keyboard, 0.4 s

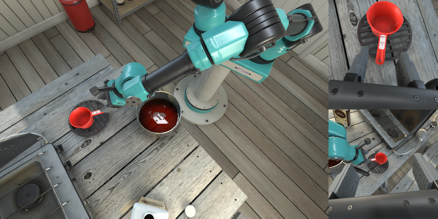R -208 288 468, -19 42 -89, -89 -45 -3, 94. L -217 621 265, -71 66 -24, -32 0 95, 49. Camera 755, 4 93 36, 100 -4 0

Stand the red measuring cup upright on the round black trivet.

L> d36 r22 w12
